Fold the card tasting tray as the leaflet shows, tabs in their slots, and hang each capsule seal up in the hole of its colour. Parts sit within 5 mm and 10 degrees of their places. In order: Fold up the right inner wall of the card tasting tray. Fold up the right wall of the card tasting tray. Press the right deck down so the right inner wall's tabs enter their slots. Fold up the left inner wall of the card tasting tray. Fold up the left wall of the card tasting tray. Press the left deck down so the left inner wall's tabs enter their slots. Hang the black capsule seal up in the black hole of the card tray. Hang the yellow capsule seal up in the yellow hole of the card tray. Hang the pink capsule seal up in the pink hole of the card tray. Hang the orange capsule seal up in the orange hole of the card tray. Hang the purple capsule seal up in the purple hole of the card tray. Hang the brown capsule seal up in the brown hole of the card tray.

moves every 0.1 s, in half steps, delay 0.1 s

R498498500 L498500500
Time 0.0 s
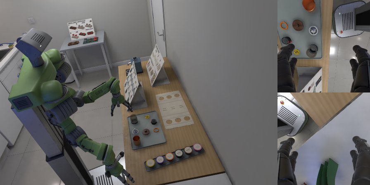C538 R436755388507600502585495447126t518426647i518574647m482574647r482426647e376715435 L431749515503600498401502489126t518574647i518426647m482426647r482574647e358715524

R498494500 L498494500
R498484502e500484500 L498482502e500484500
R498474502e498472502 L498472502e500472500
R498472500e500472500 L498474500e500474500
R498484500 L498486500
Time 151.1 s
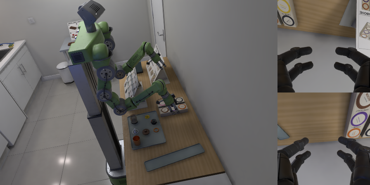C538 R531759514543590503497499600066t518459646i518541646m482541647r482459646e432728504 L520731625549586512475500597046t519531631i518469631m482469631r482531631e426718604

R507494481
hold
R498498502500500500500
hold
hold
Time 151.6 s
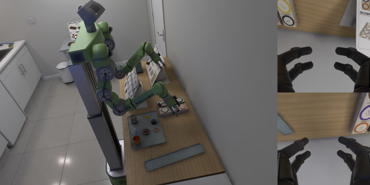C538 R534757510547588502497500600066t518459646i518541646m482541647r482459646e432728504 L520731625549586513475500597046t519531631i518469631m482469631r482531631e426718604

R498500498
hold
hold
hold
hold
hold
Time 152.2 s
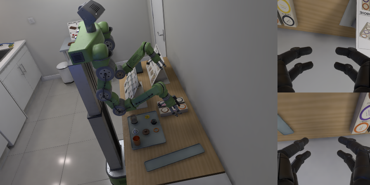C538 R534757510547588502497500600066t518459646i518541646m482541647r482459646e432728504 L520731625549586513475500597046t519531631i518469631m482469631r482531631e426718604

hold
hold
hold
hold
hold
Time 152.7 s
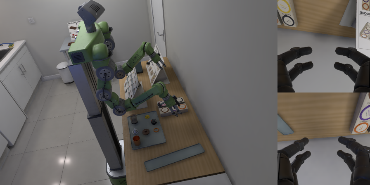C538 R534757510547588502497500600066t518459646i518541646m482541647r482459646e432728504 L520731625549586513475500597046t519531631i518469631m482469631r482531631e426718604

done
